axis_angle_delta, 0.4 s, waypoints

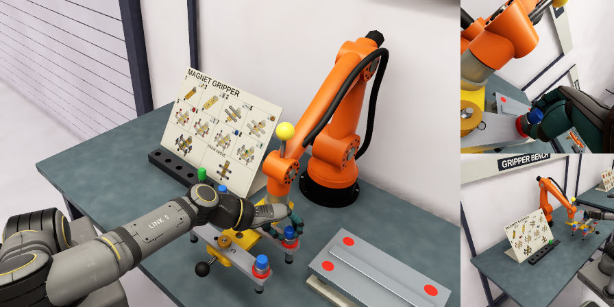R 505 -236 183, 43 -24 -87, 77 -40 50, 19, tips 12 21 104, 18 53 105, 3 52 105. Base. Camera 105 -602 782, 45 67 -60, 83 -55 1

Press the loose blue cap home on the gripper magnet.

position: 0.2 -0.1 0.0; rotation: 0.81 -0.59 -0.03 0.1; gripper: 2.1; thumb: 0.0 -0.2 0.0; index: 0.0 0.2 0.0; middle: 0.0 0.2 0.0
base: 0.0 0.0 0.0
